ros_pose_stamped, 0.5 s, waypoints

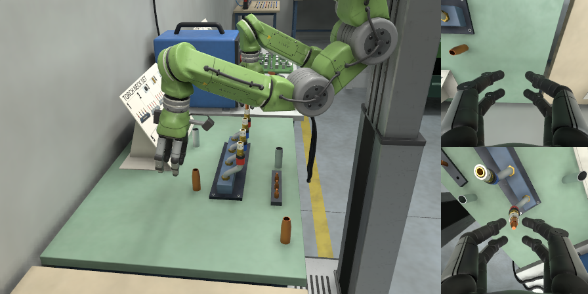R 306 -174 185, -1 0 -100, 85 -53 0, 25, tips 18 -21 147, 18 21 146, -18 21 146, -18 -20 147. L 469 305 199, 17 0 -99, 0 100 0, 34, tips 18 25 147, 18 -25 146, -18 -25 146, -18 25 146. Base. Camera 230 1089 652, 13 -88 -45, -99 -13 -3
right_pose: {position: {x: 0.3057, y: -0.1742, z: 0.1852}, orientation: {x: -0.874, y: -0.485, z: 0.003, w: 0.001}}
right_gripper: {position: 0.0255}
right_thumb: {thumb_x: 0.0180, thumb_y: -0.0209, thumb_z: 0.1466}
right_index: {index_x: 0.0184, index_y: 0.0206, index_z: 0.1463}
right_middle: {middle_x: -0.0184, middle_y: 0.0209, middle_z: 0.1462}
right_ring: {ring_x: -0.0184, ring_y: -0.0203, ring_z: 0.1467}
left_pose: {position: {x: 0.4693, y: 0.3051, z: 0.1995}, orientation: {x: 0.001, y: 0.997, z: -0.002, w: 0.083}}
left_gripper: {position: 0.0344}
left_thumb: {thumb_x: 0.0184, thumb_y: 0.0252, thumb_z: 0.1466}
left_index: {index_x: 0.0184, index_y: -0.0252, index_z: 0.1463}
left_middle: {middle_x: -0.0184, middle_y: -0.0250, middle_z: 0.1463}
left_ring: {ring_x: -0.0184, ring_y: 0.0248, ring_z: 0.1464}
base: {forward: 0.0000, left: 0.0000, turn_left: 0.000}

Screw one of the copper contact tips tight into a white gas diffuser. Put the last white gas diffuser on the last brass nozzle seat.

right_pose: {position: {x: 0.3156, y: -0.1776, z: 0.1863}, orientation: {x: -0.703, y: -0.711, z: 0.001, w: 0.000}}
right_gripper: {position: 0.0257}
right_thumb: {thumb_x: 0.0179, thumb_y: -0.0210, thumb_z: 0.1458}
right_index: {index_x: 0.0184, index_y: 0.0207, index_z: 0.1462}
right_middle: {middle_x: -0.0184, middle_y: 0.0210, middle_z: 0.1461}
right_ring: {ring_x: -0.0184, ring_y: -0.0207, ring_z: 0.1468}
left_pose: {position: {x: 0.4694, y: 0.3052, z: 0.1996}, orientation: {x: 0.001, y: 0.996, z: -0.002, w: 0.084}}
left_thumb: {thumb_x: 0.0183, thumb_y: 0.0255, thumb_z: 0.1465}
left_index: {index_x: 0.0184, index_y: -0.0251, index_z: 0.1463}
left_middle: {middle_x: -0.0184, middle_y: -0.0242, middle_z: 0.1462}
left_ring: {ring_x: -0.0184, ring_y: 0.0243, ring_z: 0.1463}
base: {forward: 0.0001, left: 0.0001, turn_left: 0.000}
